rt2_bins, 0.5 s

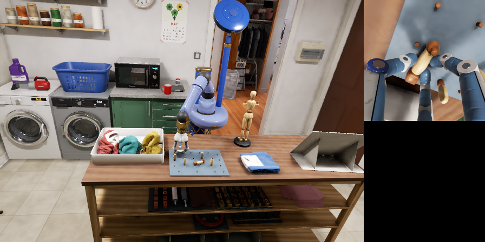R 522 -285 38, 0 0 -100, 100 -9 0, 20, tips 0 -21 146, 14 10 145, -13 9 144. Base. Camera 1718 -512 860, -88 17 -44, 15 99 7

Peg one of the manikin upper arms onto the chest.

0 128 128 151 128 128 128 245 128 128 128 129 127 128 127 127 128 128 128 128
